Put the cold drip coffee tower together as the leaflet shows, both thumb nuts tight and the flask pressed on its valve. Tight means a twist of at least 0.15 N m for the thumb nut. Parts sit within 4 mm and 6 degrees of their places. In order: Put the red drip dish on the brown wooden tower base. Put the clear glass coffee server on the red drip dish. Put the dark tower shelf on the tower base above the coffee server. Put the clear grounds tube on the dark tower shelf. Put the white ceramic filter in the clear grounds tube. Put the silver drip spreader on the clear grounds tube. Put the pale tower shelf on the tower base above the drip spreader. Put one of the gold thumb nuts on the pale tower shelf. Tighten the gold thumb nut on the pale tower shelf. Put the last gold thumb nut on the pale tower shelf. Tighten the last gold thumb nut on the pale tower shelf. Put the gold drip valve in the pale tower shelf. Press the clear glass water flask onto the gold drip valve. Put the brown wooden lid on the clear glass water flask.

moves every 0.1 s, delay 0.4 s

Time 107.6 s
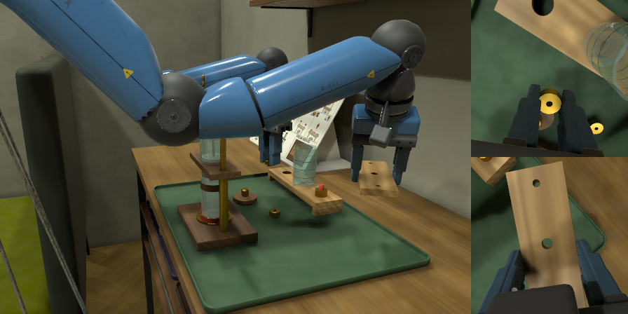C517 R561560413507594533598500479058e480525381 L517573483502600501571500430022e437529477

L501497531501472500500
L506495529501472501500
L508495528500473500500
L509493528500473499500
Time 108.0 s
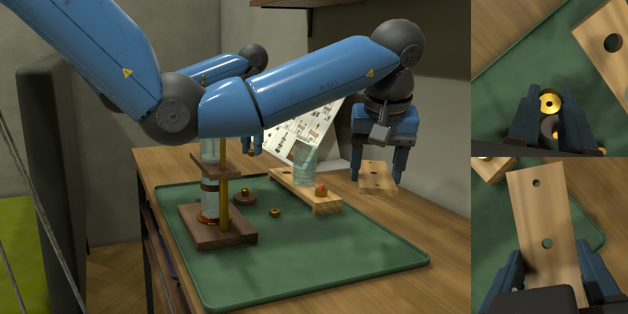C517 R560560413507594533598500479058e480525381 L510573500501600501595500468022e433532483

L510492528500473500500
L510491527500473500500
L509490527500473500500
L507489528500473500500
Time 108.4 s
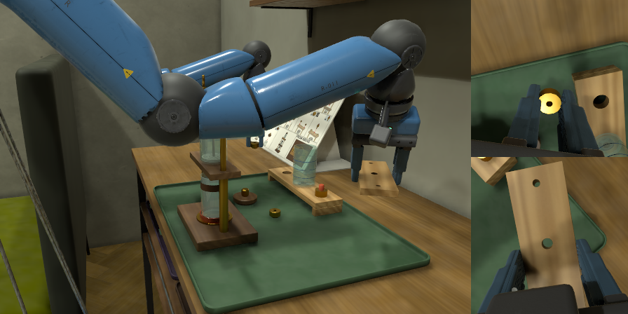C517 R561560413507594533598500479058e479525381 L513570513500600501599500510022e437527489

L504487529500473499500
L499488526500477499500
L496489521500483499500
L497493512500491500500
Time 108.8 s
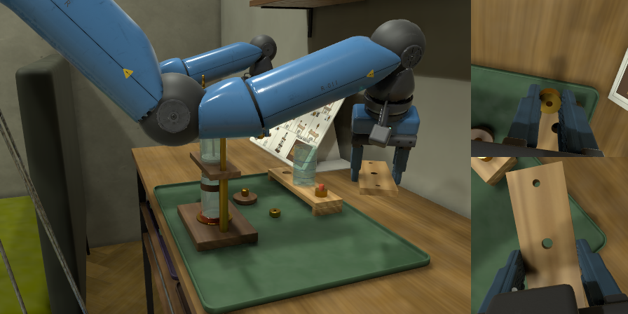C517 R561560413507594533598500479058e479525381 L517566525499600501586500550022e443520496

hold
hold
L500500499500500500500
hold
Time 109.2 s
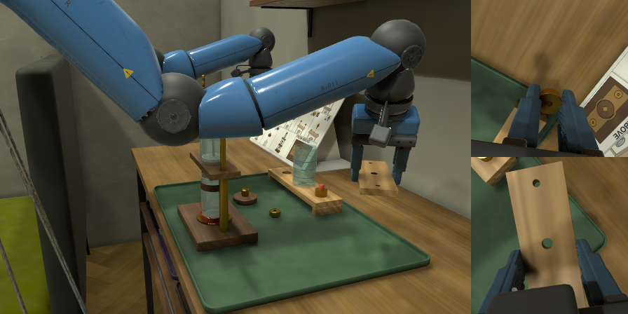C517 R560560413507594533598500479058e480525381 L516562533500600500573500568022e444517500

B494499500
B484497500
B473494500
B463491500
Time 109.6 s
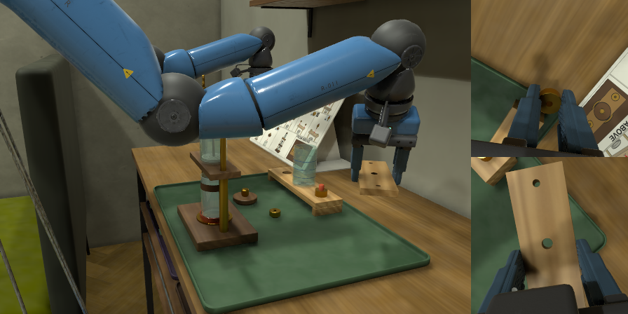C517 R561560413507594533598500479058e480525381 L516562533500600500573500568022e444517500

B454489500
B447487500
B442486500
B439486500
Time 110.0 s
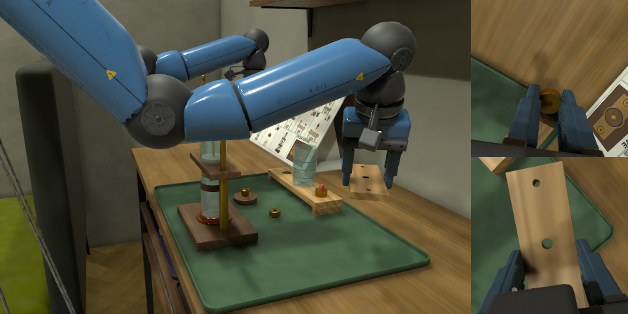C517 R552561408507594533598500479058e470525375 L507563528499600500573501568022e435517494

B438486500
B439486500
B442487500
B447488500
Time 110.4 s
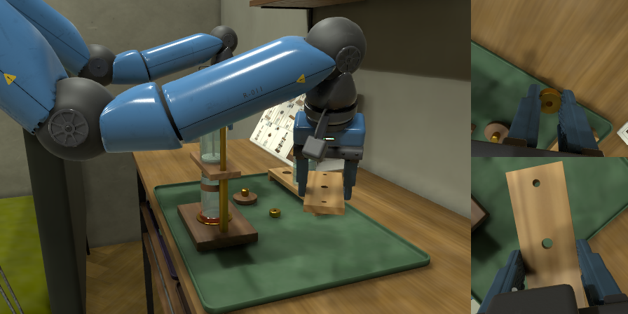C517 R526560390507594533598500479058e448525360 L482562510500600500573500568022e413517480

B454489500
B462491500
B471493500
B482496500
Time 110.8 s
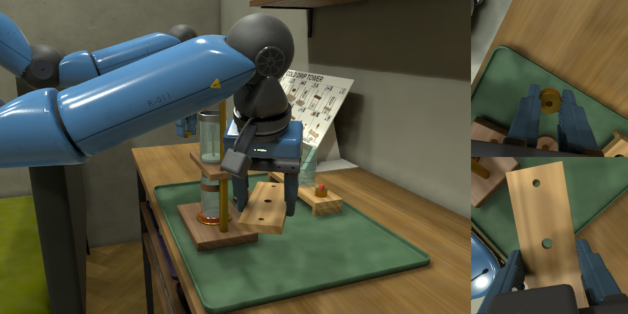C517 R504560376508594533598499479058e426525346 L459562496500600501573500568022e391517465

hold
hold
hold
hold
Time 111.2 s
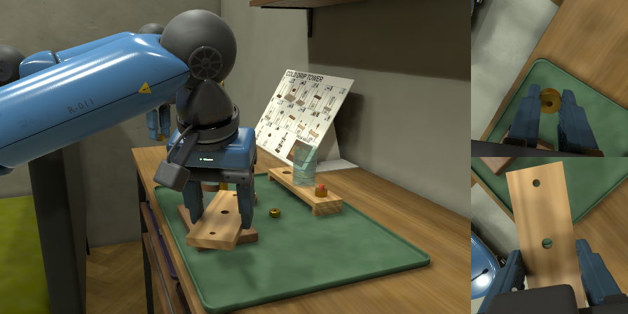C517 R495560370508594533598499479058e414525338 L450562489500600501573500568022e379517457

hold
hold
hold
hold
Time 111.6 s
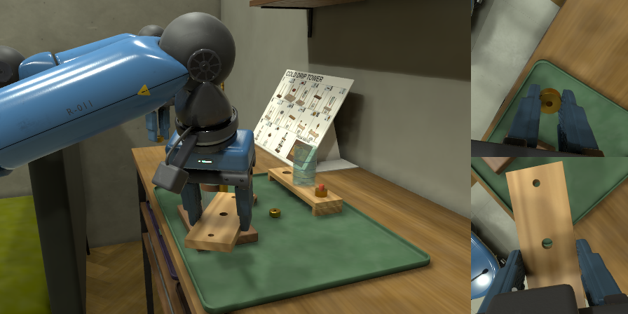C517 R496561371507594533598500479058e415525338 L451563490499600500573500568022e379517457

hold
hold
R502492505
R504482510500499500500
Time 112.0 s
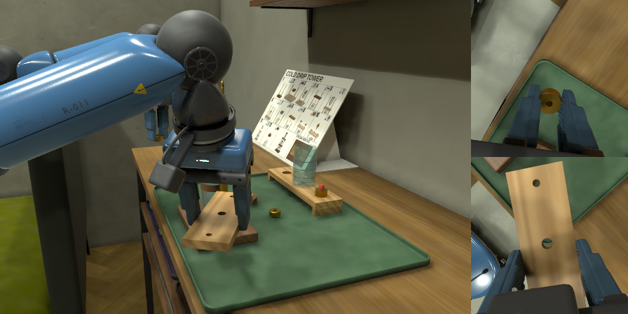C517 R495560370507594533598500479058e414525338 L451562490500600500573500568022e379517457

R506473515
R509467520500499500500
R511463524501498500500
R512461526501497500500
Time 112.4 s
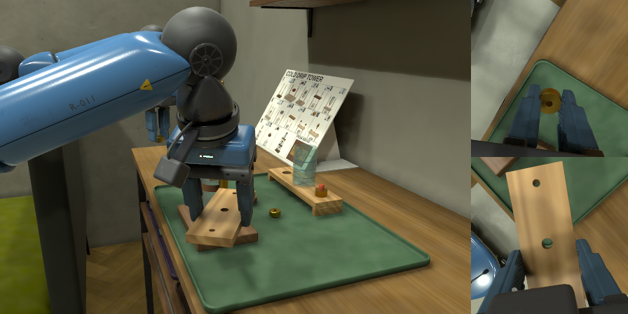C517 R497557373507594533598500480058e416523339 L451562490500600500573500568022e379517457

R512461526500497500500
R511462528500496500500
R510463529500495500500
R509463531501495499500
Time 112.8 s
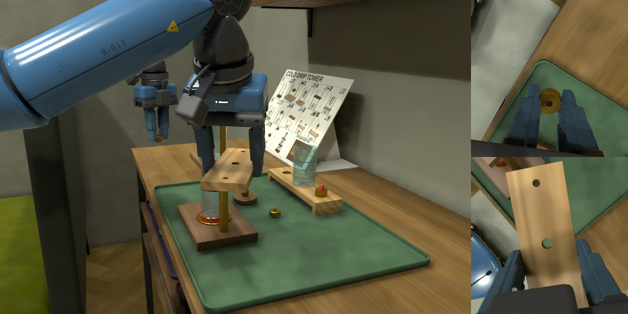C517 R502539384506594534599500483058e424513345 L451562490500600500573500568022e379517457

R507464534501494499500
R503468536500493500500
R496472539500491500500
R489477541500490500500
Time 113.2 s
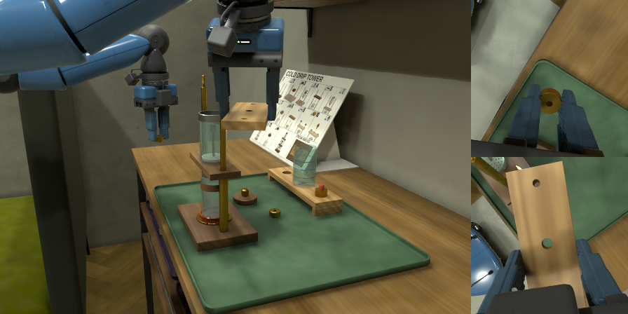C517 R506525396504594534599500490058e432498353 L451562490500600500573500568022e379517457

R481484541500489500500
R476491539500488499500
R474499536500486500500
R474506532500485500500
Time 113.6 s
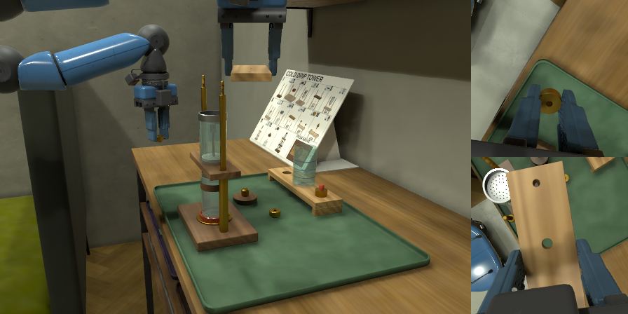C517 R503512416498594534600500505058e435483363 L451562490500600500573500568022e379517457

R480511522501486500500
R488514512500489500500
R496509504500494500500
R499502500
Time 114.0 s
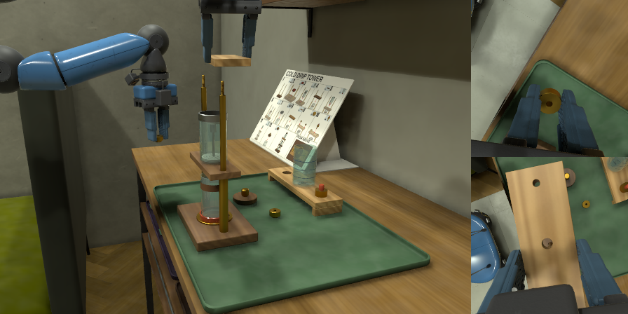C517 R492513431491594533596500527058e431480372 L451562490500600500573500568022e379517457

hold
hold
hold
hold
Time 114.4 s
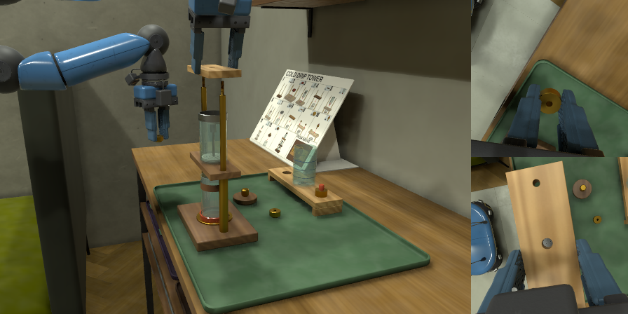C517 R490516433489594532594500534058e430480374 L451562490500600500573500568022e379517457

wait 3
R499500499
R499502499
R499503499500499501500
R499503499
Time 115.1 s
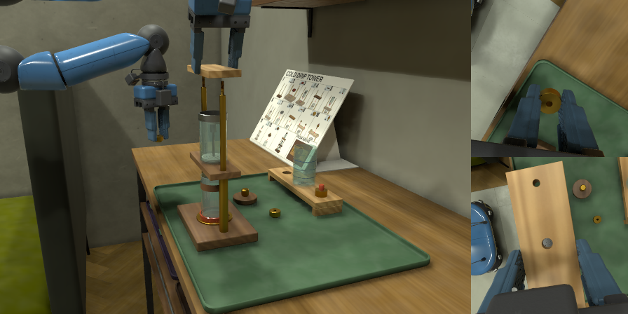C517 R490516433489594532594500534058e430481374 L451562490500600500573500568022e379517457

R500502499
hold
R500500500
hold
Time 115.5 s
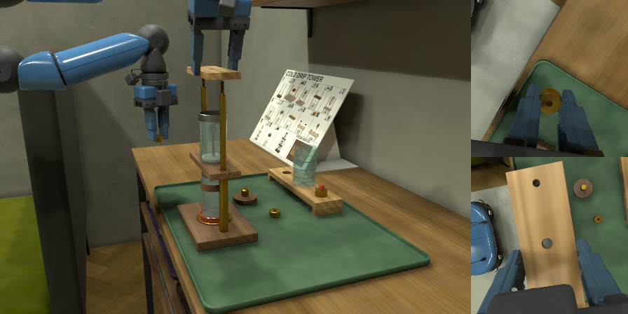C517 R490517432488594532594501535058e430481374 L451562490500600500573500568022e379517457

hold
R499499500
R498500500
hold
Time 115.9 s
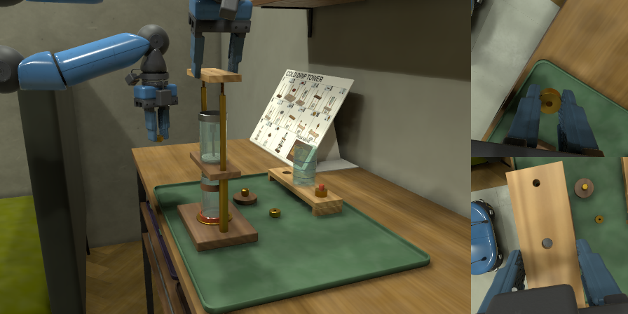C517 R490518432488594532594501535058e430481374 L451562490500600500573500568022e379517457

R499499499
R499499498499500500500
R500500498
hold
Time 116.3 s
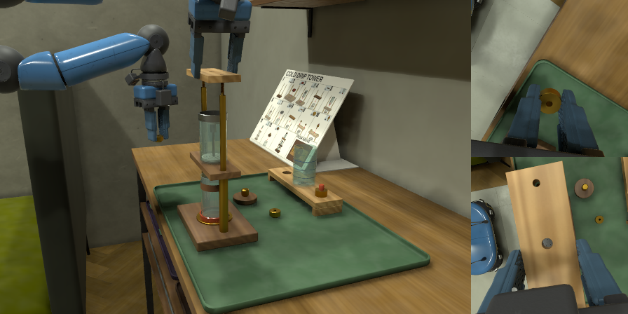C517 R490518432488594532594500535058e430481374 L451562490500600500573500568022e379517457

R500500499
R501499500
R500500500
R499503499
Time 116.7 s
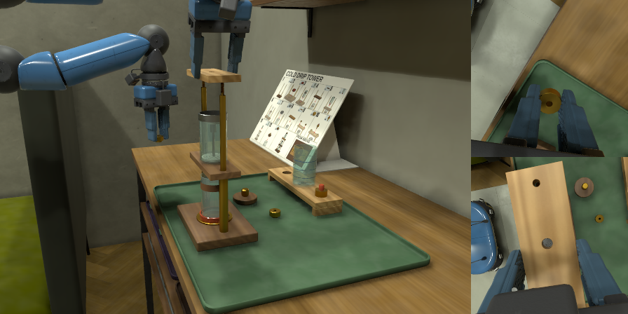C517 R490518432488594531594501535058e430481373 L451562490500600500573500568022e379517457

R499504499
R499504500
R500504500
R500504500
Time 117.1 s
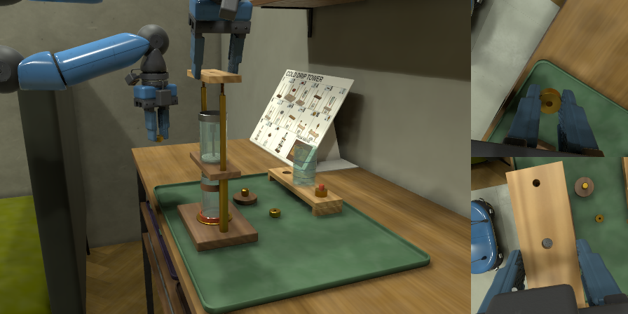C517 R490519432488594531594501535058e430481374 L451562490500600500573500568022e379517457

R499504499
R499505499
R500504499
R500504499
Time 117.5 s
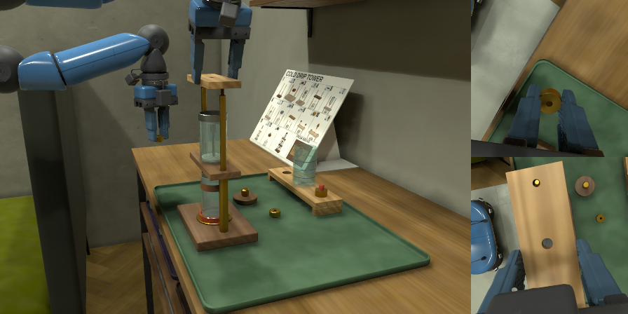C517 R490521432488594531594501535058e430482373 L451562490500600500573500568022e379517457

R499503499
hold
hold
R500500500500500500517
